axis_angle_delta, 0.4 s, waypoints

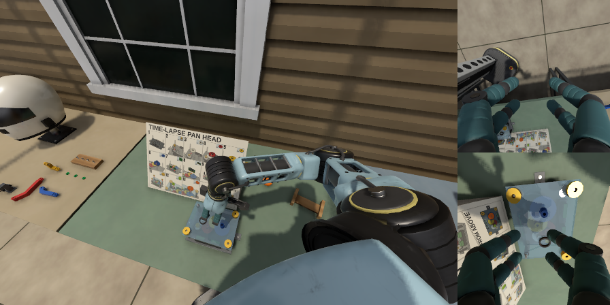R 335 -113 142, 9 8 -99, -64 77 0, 35, tips 19 -25 131, 19 26 131, -19 25 131, -19 -25 131. L 236 472 371, 0 0 -100, 82 57 0, 40, tips 19 28 131, 19 -28 131, -19 -28 131, -19 27 131. Base. Head -30 48. Camera 120 -38 676, 58 -34 -74, -50 -87 0

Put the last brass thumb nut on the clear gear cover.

right position: -3.7 -14.9 -0.2; rotation: -0.01 0.01 1.00 30.1; thumb: 0.0 0.0 0.0; index: 0.0 0.0 0.0; middle: 0.0 0.0 0.0; ring: 0.0 -0.1 0.0
left position: 0.0 0.0 0.0; rotation: 0.88 -0.48 0.02 0.1; gripper: 4.0; thumb: 0.0 0.0 0.0; index: 0.0 0.0 0.0; middle: 0.0 0.0 0.0; ring: 0.0 0.1 0.0
base: 0.0 0.0 0.0
